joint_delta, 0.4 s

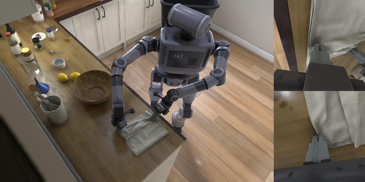R joints 95 38 -112 50 -76 79 -122, 580 -395 15, 1 -1 -100, 75 66 0, 2. L joints 94 -12 -107 62 -85 44 -66, 499 -185 32, 26 -47 -84, 55 -65 53, 3. Torso joints 387. Camera 1218 -273 1193, -62 -2 -78, -7 100 2

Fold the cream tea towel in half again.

R505492503491501509499517 L500500500499500501500501
